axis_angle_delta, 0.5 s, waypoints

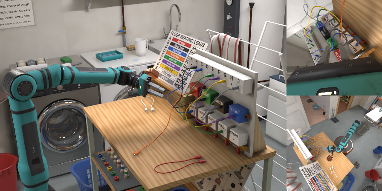R 694 -136 215, 50 -81 -30, 8 39 -92, 29. Camera -379 -1627 932, 50 78 -37, 83 -56 -4

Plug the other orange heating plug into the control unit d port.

position: -7.3 -1.4 -3.3; rotation: 0.88 -0.10 -0.47 37.8
